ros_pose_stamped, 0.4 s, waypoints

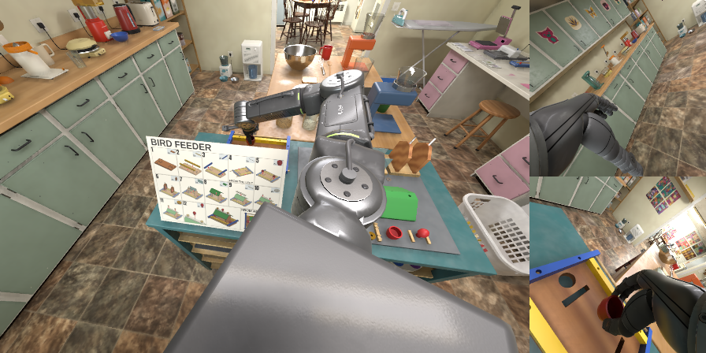R 448 -558 98, -11 -6 -99, 56 -83 -1, 32, tips 12 15 105, 20 60 106, 5 60 105, -9 36 47, -18 35 43. L 532 171 237, 25 -6 -97, -93 25 -26, 81, tips 13 10 103, 18 -89 104, 3 -90 105, -11 -90 102, -24 -88 86. Base. Head -60 52. Camera 91 -66 603, 31 -53 -79, -87 -50 0
right_pose: {position: {x: 0.4483, y: -0.5583, z: 0.0976}, orientation: {x: 0.954, y: 0.294, z: -0.062, w: 0.013}}
right_gripper: {position: 0.0323}
right_thumb: {thumb_x: 0.0124, thumb_y: 0.0154, thumb_z: 0.1045}
right_index: {index_x: 0.0200, index_y: 0.0603, index_z: 0.1057}
right_middle: {middle_x: 0.0052, middle_y: 0.0605, middle_z: 0.1049}
right_ring: {ring_x: -0.0089, ring_y: 0.0358, ring_z: 0.0468}
right_little: {little_x: -0.0183, little_y: 0.0350, little_z: 0.0427}
left_pose: {position: {x: 0.5322, y: 0.1714, z: 0.2365}, orientation: {x: -0.603, y: 0.787, z: -0.103, w: 0.081}}
left_gripper: {position: 0.0806}
left_thumb: {thumb_x: 0.0127, thumb_y: 0.0103, thumb_z: 0.1033}
left_index: {index_x: 0.0177, index_y: -0.0890, index_z: 0.1042}
left_middle: {middle_x: 0.0033, middle_y: -0.0895, middle_z: 0.1052}
left_ring: {ring_x: -0.0105, ring_y: -0.0901, ring_z: 0.1021}
left_little: {little_x: -0.0237, little_y: -0.0879, little_z: 0.0857}
base: {forward: 0.0000, left: 0.0000, turn_left: 0.000}
head: {pan: -1.046, tilt: 0.907}

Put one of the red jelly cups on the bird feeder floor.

right_pose: {position: {x: 0.5072, y: -0.5342, z: 0.0923}, orientation: {x: 0.954, y: 0.294, z: -0.060, w: 0.014}}
right_gripper: {position: 0.0175}
right_thumb: {thumb_x: 0.0142, thumb_y: 0.0338, thumb_z: 0.1005}
right_index: {index_x: 0.0187, index_y: 0.0504, index_z: 0.1036}
right_middle: {middle_x: 0.0051, middle_y: 0.0518, middle_z: 0.1022}
right_ring: {ring_x: -0.0091, ring_y: 0.0360, ring_z: 0.0465}
right_little: {little_x: -0.0178, little_y: 0.0345, little_z: 0.0431}
left_pose: {position: {x: 0.5323, y: 0.1713, z: 0.2361}, orientation: {x: -0.603, y: 0.787, z: -0.103, w: 0.080}}
base: {forward: 0.0000, left: 0.0001, turn_left: 0.000}
head: {pan: -1.044, tilt: 0.907}
